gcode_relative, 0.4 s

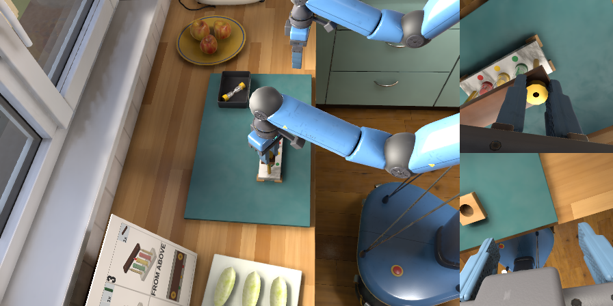R 579 -229 147, 0 0 -100, 0 -100 0, 94. L 597 154 140, 0 0 -100, 52 85 0, 25. Camera 457 695 1066, 23 -48 -85, -96 -26 -11

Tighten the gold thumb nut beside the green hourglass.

T1 G91 G1 X-0.1 Y-0.1 Z0.0
T2 G91 G1 X-0.1 Y0.0 Z0.0 A0.0 B0.0 C-5.1 S0.1
